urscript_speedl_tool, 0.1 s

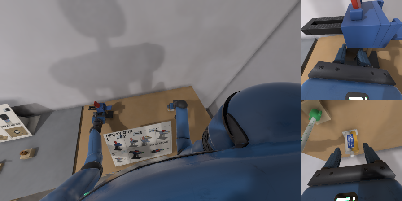R 193 806 494, -5 87 49, -99 0 -11, 70. L -436 844 454, -20 41 89, 96 27 9, 34. Base. Camera 903, 0 82 57, 100 0 0

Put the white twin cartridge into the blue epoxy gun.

speedl(in_tool([0.006, -0.013, 0.068, 0.00, 0.00, 0.00]), a=5) # right
rq_move(58) # right
speedl(in_tool([0.000, 0.000, 0.000, 0.00, 0.00, 0.00]), a=5) # left
rq_move(252) # left
set_base([0.000, 0.000, 0.00])
